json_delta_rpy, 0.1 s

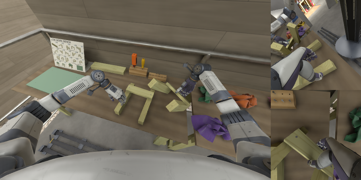R 539 -332 120, -42 63 -65, 37 -53 -76, 57, tips 22 17 126, 21 90 126, 4 89 127, -13 95 122, -28 95 107. L 454 126 132, 0 0 -100, 40 92 0, 58, tips 15 -11 124, 21 -83 126, 4 -83 125, -12 -83 121, -27 -86 109. Base. Head 0 52. Camera 127 -1 686, 62 0 -79, 0 -100 0

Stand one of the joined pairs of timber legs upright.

{"right": {"position": {"x": -3.6, "y": -1.7, "z": -0.7}, "rotation": {"roll": 2.2, "pitch": 1.2, "yaw": -3.2}, "grip": 0.44}}
